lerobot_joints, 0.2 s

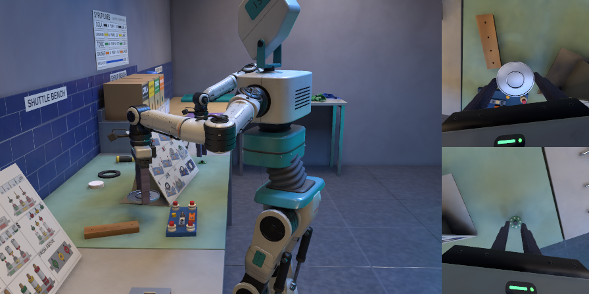R joints 102 30 -116 99 -82 69 -112, 461 -136 47, 0 0 -100, -5 -100 0, 32. L joints 116 108 -112 116 -96 95 -123, 283 513 87, 1 0 -100, 74 -67 1, 103. Torso joints 386. Base. Camera -565 1514 565, 47 -85 -24, -87 -49 -1
{"right_j1.pos": 102.0, "right_j2.pos": 30.3, "right_j3.pos": -115.7, "right_j4.pos": 98.6, "right_j5.pos": -82.1, "right_j6.pos": 69.5, "right_j7.pos": -112.3, "right_grip.pos": 25, "left_j1.pos": 115.7, "left_j2.pos": 108.1, "left_j3.pos": -112.3, "left_j4.pos": 116.2, "left_j5.pos": -96.1, "left_j6.pos": 95.0, "left_j7.pos": -122.8, "left_grip.pos": 80, "t1.pos": 385.8, "forward.pos": 0.0, "left.pos": 0.0, "turn_left.pos": 0.0}

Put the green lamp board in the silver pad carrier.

{"right_j1.pos": 102.0, "right_j2.pos": 30.3, "right_j3.pos": -115.8, "right_j4.pos": 98.6, "right_j5.pos": -82.2, "right_j6.pos": 69.4, "right_j7.pos": -112.2, "right_grip.pos": 25, "left_j1.pos": 112.7, "left_j2.pos": 117.6, "left_j3.pos": -108.2, "left_j4.pos": 125.2, "left_j5.pos": -97.1, "left_j6.pos": 97.7, "left_j7.pos": -123.9, "left_grip.pos": 72, "t1.pos": 385.9, "forward.pos": 0.0, "left.pos": 0.0, "turn_left.pos": 0.0}
